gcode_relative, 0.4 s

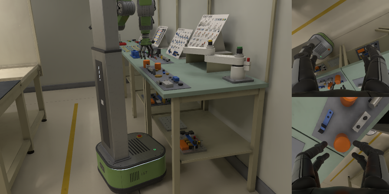R 308 257 872, 0 0 -100, -94 -35 0, 65, tips 19 -40 146, 18 40 147, -18 40 147, -18 -40 147. L 22 539 992, 0 0 -100, 68 73 0, 126, tips 18 74 147, 18 -74 147, -18 -74 147, -18 74 147. Base. Camera -659 -1601 1196, 43 85 -30, 88 -46 -4

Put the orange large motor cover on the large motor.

T1 G91 G1 X-4.5 Y-2.9 Z-31.7
